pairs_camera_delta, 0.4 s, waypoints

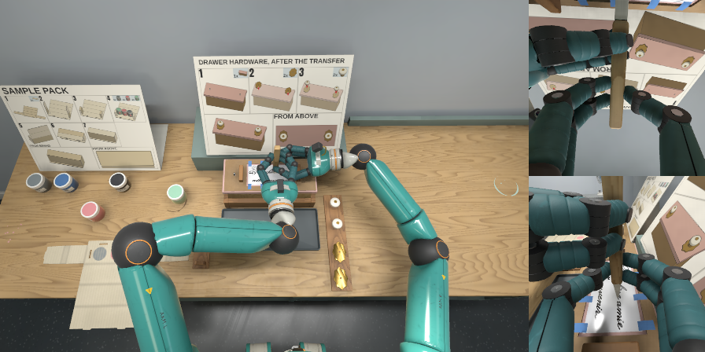R 37 -32 871, -98 9 18, 0 -91 42, 8, tips 0 -13 144, 12 12 144, -12 11 145. L 34 -50 822, -4 -81 59, -100 2 -3, 10, tips 0 14 145, 12 -13 146, -12 -13 146. Base. Camera 956, 0 -42 -91

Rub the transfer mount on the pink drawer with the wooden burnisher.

R: position x=-78 y=+4 z=+2 rotation rx=+0.0 ry=+0.2 rz=-0.2 grip=-8 thumb thumb_x=+0 thumb_y=+23 thumb_z=-12 index index_x=+0 index_y=-20 index_z=-10 middle middle_x=+0 middle_y=-18 middle_z=-8 | L: position x=-77 y=+3 z=+2 rotation rx=-0.2 ry=+0.2 rz=+0.1 grip=-10 thumb thumb_x=+0 thumb_y=-26 thumb_z=-13 index index_x=+0 index_y=+22 index_z=-11 middle middle_x=+0 middle_y=+21 middle_z=-10 | base forward=+0 left=+0 turn_left=+0.0
